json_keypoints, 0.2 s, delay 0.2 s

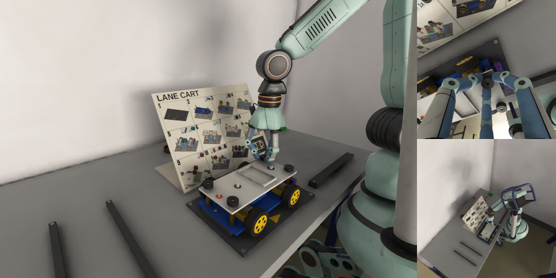R 219 211 93, 0 -1 -100, -82 -57 0, 22, tips 0 -17 147, 18 10 147, -17 10 147. Base. Camera -94 687 360, 71 -60 -37, -64 -77 0
{"arm": {"points": [219.3, 212.2, 213.1, 236.9, 223.6, 93.0, 202.1, 199.3, 93.1], "thumb": [0.0, -17.0, 146.7], "index": [18.1, 9.9, 147.0], "middle": [-17.1, 10.2, 146.6]}, "base": [0.0, 0.0, 0.000]}

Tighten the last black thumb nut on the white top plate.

{"arm": {"points": [220.1, 211.0, 212.8, 232.3, 210.4, 92.8, 207.6, 210.3, 92.8], "thumb": [0.0, -8.0, 142.7], "index": [4.4, 2.5, 140.5], "middle": [-5.9, 3.3, 140.8]}, "base": [0.0, 0.2, 0.000]}
